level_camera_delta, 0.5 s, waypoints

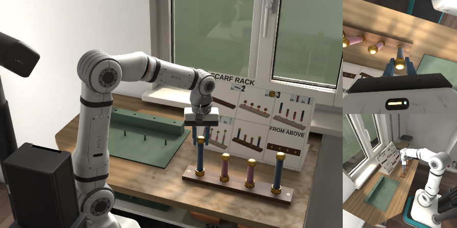R 91 878 1309, 1 100 0, -100 1 4, 29. Base. Camera 1038, -1 51 86, 100 1 0

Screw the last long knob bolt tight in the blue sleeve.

R500500500500511500471 B500500500
